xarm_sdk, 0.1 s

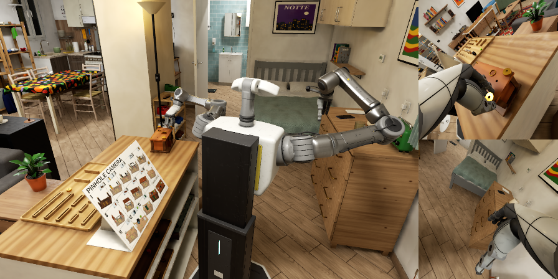R 546 -238 327, 0 0 -100, 100 0 0, 104, tips 9 -10 133, 25 112 135, 7 113 135, -11 113 131. L 419 697 120, 1 -1 -100, 100 -8 1, 18, tips 16 -33 135, 26 -67 136, 7 -68 136, -11 -43 71. Base. Camera -930 -368 808, 79 44 -42, 49 -87 0
right.set_servo_cartesian([545.8, -237.8, 327.1, -179.9, 0.0, 90.0])
right.set_gripper_position(850)
right.move_thumb(8.8, -10.0, 133.1)
right.move_index(24.9, 112.2, 134.9)
right.move_middle(6.5, 112.7, 135.3)
right.move_ring(-11.4, 113.1, 131.3)
left.set_servo_cartesian([419.3, 696.7, 120.2, 179.7, 0.4, 85.3])
left.set_gripper_position(151)
left.move_thumb(15.6, -33.2, 134.8)
left.move_index(26.2, -67.3, 136.5)
left.move_middle(6.7, -68.3, 135.9)
left.move_ring(-10.7, -43.3, 71.2)
base.move(0.0, 0.0, 0.0)

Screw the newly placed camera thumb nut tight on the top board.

right.set_servo_cartesian([546.1, -238.0, 326.9, -179.9, 0.0, 90.0])
left.set_servo_cartesian([419.6, 696.2, 120.4, 179.8, 0.0, 69.3])
left.set_gripper_position(19)
left.move_thumb(16.6, -45.2, 130.8)
left.move_index(24.2, -60.3, 133.5)
left.move_middle(6.7, -61.3, 132.9)
left.move_ring(-10.7, -43.3, 68.4)
base.move(0.1, 0.0, 0.0)
